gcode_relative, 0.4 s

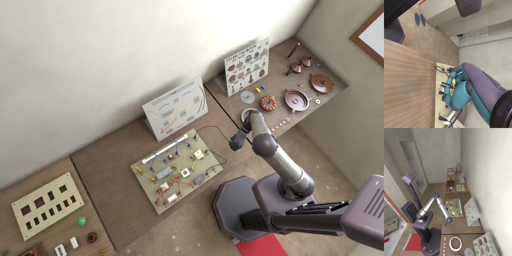R 406 179 130, 21 48 -85, -92 39 -1, 1, tips 18 34 106, 20 55 108, 7 45 63, -10 43 56, -22 42 51. Base. Camera 116 640 1323, 35 -21 -91, -32 -94 9

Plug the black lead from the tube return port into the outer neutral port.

G91 G1 X-36.2 Y43.0 Z-2.8 A11.6 B-4.9 C-4.9 S0.3
